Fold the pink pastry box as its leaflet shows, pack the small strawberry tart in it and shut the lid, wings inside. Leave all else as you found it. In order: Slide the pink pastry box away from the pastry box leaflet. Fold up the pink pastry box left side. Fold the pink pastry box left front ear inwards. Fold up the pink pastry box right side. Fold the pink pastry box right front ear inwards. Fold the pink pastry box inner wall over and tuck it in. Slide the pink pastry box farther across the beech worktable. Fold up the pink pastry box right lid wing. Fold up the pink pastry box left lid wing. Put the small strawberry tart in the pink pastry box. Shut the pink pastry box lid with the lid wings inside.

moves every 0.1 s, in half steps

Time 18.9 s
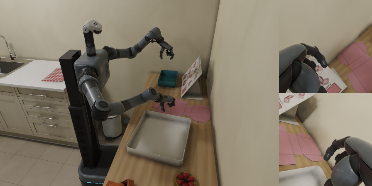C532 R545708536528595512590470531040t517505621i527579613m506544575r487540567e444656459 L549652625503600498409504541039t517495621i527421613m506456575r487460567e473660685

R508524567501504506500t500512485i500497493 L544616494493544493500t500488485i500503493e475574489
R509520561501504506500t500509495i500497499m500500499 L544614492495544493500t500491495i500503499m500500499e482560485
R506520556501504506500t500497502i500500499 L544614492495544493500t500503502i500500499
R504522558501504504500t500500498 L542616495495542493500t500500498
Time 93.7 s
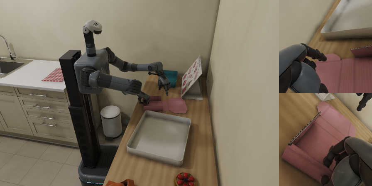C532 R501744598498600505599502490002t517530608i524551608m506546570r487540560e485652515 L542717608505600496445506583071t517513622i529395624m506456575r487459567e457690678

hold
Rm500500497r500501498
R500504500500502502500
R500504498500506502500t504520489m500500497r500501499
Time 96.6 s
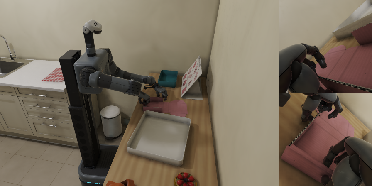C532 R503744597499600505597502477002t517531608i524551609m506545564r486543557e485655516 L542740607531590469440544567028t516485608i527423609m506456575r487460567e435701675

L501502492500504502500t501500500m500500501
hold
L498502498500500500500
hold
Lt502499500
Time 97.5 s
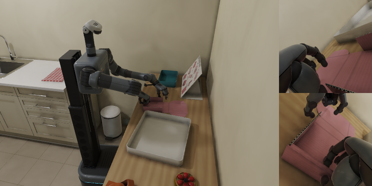C532 R502744598499600505597503477003t517529608i524552609m506545564r486543557e485655516 L543732608530590468441543568043t518495619i527415619m506456576r487460567e437700677

R500498500t500498500i500502500 L528434491509500508500t499501502i500497503m500500499e542492493
R502470500t500497500i500502500e505476497 L555454467516502515500t499498500
R504440499t501495500i501507500m500499502r500499502e506460491 L577478447523504520500
R513428494500496500500t500492501i501515500m500499505r500499505e505454483 L593490434530504526500
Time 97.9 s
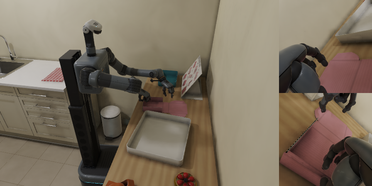C532 R503735598498600505597503478010t517525608i525558609m506545565r487542558e486650515 L555724601518596480438526574043t517494620i527413621m506456575r487460567e453697672

R525432488500494498500t500489500i502518500m500500506r500497506e501454470 L598494430532502526500
R541452477501488496500t500489502i502516500m500500506r500498506e497462463 L586504440528502523500
R559474466501482494500t500494500m500500505r500499505e492468454 L565520453523502518500
R581492456501476492500t500499499m500499504e487476447 L538546472515502509500
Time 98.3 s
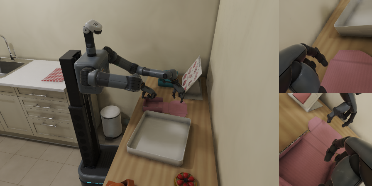C532 R513727592501600506599499489030t517514609i527576609m506544572r487540565e485642507 L572727589501600499438501578044t517494620i527413621m506456575r487460567e480686653

R598500451502472490500t500502498m500499503r500500502e484482444 L514564488506502503500e511494474
R603504446502470490500t500502499m500500502e481486446 L504566499502500500500e498510477
R602508443502468490500e481494450 L500558502e493516480
R604504442504468489500e484496456 L500534500
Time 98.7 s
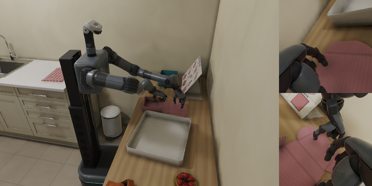C532 R535728580507599508599492511028t517516608i527577609m506544575r487540566e482639496 L573740589500600501438499578044t517495620i527413621m506456575r487460567e481686647

R607502438504468489500e486496467
R606500440502468488500
R604502442502470488500 L498500502
R599506445504472491500
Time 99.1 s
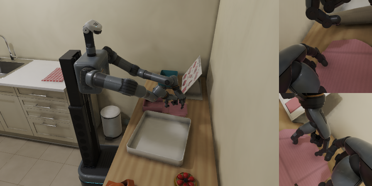C532 R555728569512599511594485531028t517516608i527577609m506544575r487540566e479639491 L573740588501600501438500578044t517495620i527413621m506456575r487460567e481686647

R595510448504472491500
R579522459503476492500
R556540470501484494500
R535558484501492496500
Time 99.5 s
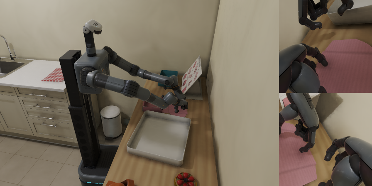C532 R573734559515598515586480547028t517516608i527577609m506544575r487540566e481644496 L573740589501600501438500578044t517495620i527413621m506456575r487460567e481686647

R517566495501496496500
R504560501
R498548500 L500502500
R498526502 L500512500
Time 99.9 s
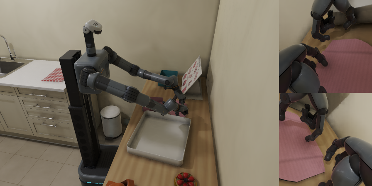C532 R574746558516598515585479548028t517516608i527577609m506544575r487540566e481656500 L573741589501600501438500578044t517495620i527413621m506456575r487460567e481686647

L498524500
L498530500
R500500500 L500530500
L500532502
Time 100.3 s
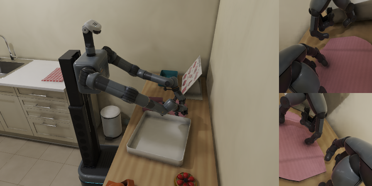C532 R573745559516597515585478548028t517516608i527577609m506544575r487540566e480658500 L573743588501600502438499578044t517495620i527412621m506456575r487460567e481686645

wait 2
Lt499499500
hold
Li500500501
R508506499
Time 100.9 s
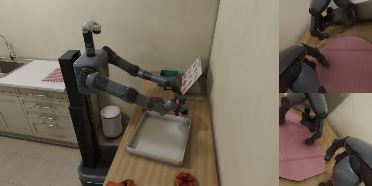C532 R573746559516598515585478548028t517516608i527577609m506544575r487540566e480658500 L573743588501600502438499578044t517496620i527413621m506456575r487460567e482686644

R510506500 Lt499498500
R510506502
hold
hold
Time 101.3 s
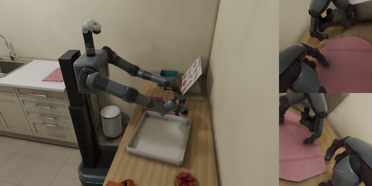C532 R574746559516598515585478548028t517516608i527577609m506544575r487540566e481658501 L573743588501600501438500578044t517495620i527413622m506456575r487460567e482686644

hold
Lt498498500
Lt498497500
hold
R506506499e495510493
Re492518490
Re490522490
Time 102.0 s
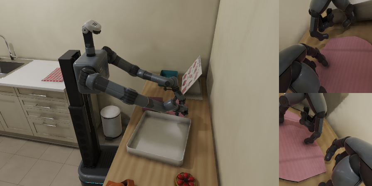C532 R574746559516597515585478548028t517516608i527577609m506544575r487540566e480660500 L573743588501600501438500578044t517495620i527413622m506456575r487460567e482686644

Re487528492
Re483536491
Re481540494
R506506501e480546498
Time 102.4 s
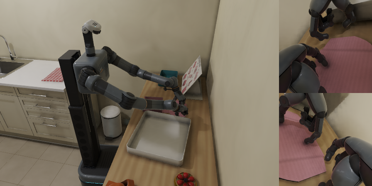C532 R574746559516597515585478548028t517516608i527577609m506544575r487540566e477667498 L573743588501600501438500578044t517495620i527413622m506456575r487460567e482686644

Re477550504
Re476552510
Re475552516
Re476552522
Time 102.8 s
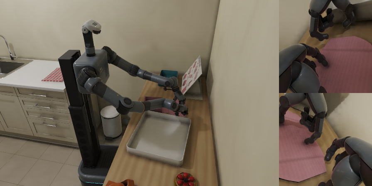C532 R574746559516598515585478548028t517516608i527577609m506544575r487540566e472678500 L573743588501600501438500578044t517495620i527413622m506456575r487460567e482686644

Re475552528
Re475548534
Re478544541
Re483532536
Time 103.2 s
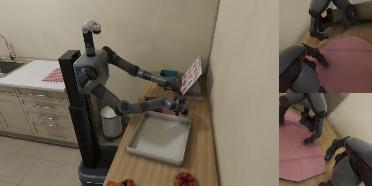C532 R573746559516597515585478548028t517516608i527577609m506544575r487540566e467688507 L573743588501600501438500578044t517495620i527413622m506456575r487460567e482686644

hold
Li500501500
Lt497497499
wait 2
R507522507502496502500
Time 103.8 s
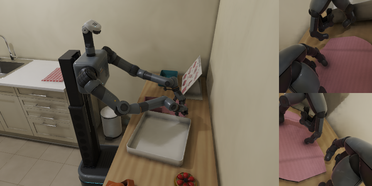C532 R574746559516598515585478548028t517516608i527577609m506544575r487540566e466690509 L573743588501600501437500578044t517495620i527412621m506456575r487460567e482686645

R509542516502494502500
R510538514500494502500
R509518508
R507516516 Lt498497500
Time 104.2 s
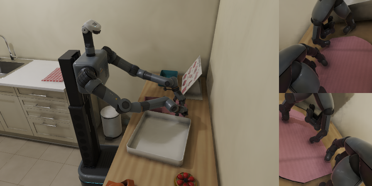C532 R574750561515598516583479551028t517516607i527577609m506544575r487540566e468688513 L573743589501600501437500578044t517495620i527412621m506456575r487460567e482686644

R508514534
R508514532
R507512518
R506504513504500499500t504500500
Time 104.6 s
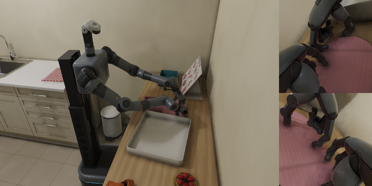C532 R574750565514598515584480551029t514515608i527577609m506544575r487540566e469687516 L573743588501600502437499578044t516495620i527413621m506456575r487460567e482686644

R505490515505500497500t505501500
R505482517505502495500t506501500 L499532504t499496500
R505478519507502493500t507502500 L499530504
R504480523507500493500
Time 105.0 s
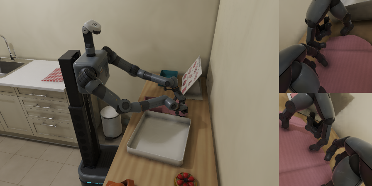C532 R575747565518597518583475550030t513514609i527577609m506544575r487540566e467689514 L573743588501600502438499578044t516495620i527413621m506456575r487460567e482686645

R506482525507500495500t508503498
R507484530507502495500t509504498
R506484532507502495500t509504497 L498532500t500496500
R507492530505500495500t509505497
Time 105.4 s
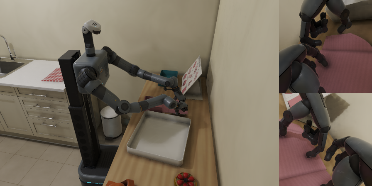C532 R575742568522595521582470550030t514514608i527577609m506544575r487540566e466690513 L573743589501600502437499578044t515495621i527414621m506456575r487460567e482686645

R506502521t510504498 Lt502495499
R504516491499502506500 L500532498
R501526460494502513500 Lt503496499i500500501
R505544450492502513500t498498501 Lt504496499
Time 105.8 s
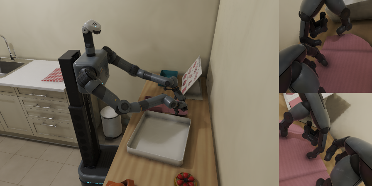C532 R574743566519596519582474550026t524518606i527577609m506544575r487540566e466690511 L573743589501600501438499578043t515494620i527412621m506456575r487460567e481686645

R503562462494502511500t494497501 L500532498
R504552478 L501532496t503497500
R505524493t497499501 Lt503498500
R504518503t497499501 L498532498t503499500
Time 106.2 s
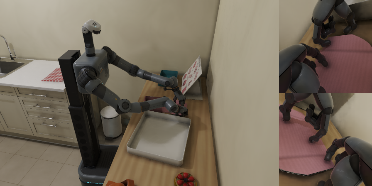C532 R574750561515597517584478551027t520517607i527577609m506544575r487540566e468688512 L573743589501600501438500578041t516493620i527413622m506456575r487460567e481686645

R506518511t497498501 Lt503500500
R507516518
R508514522502500498500t499498501 L498532498t503500500i500499500
R508510524505500495500 Li500498500
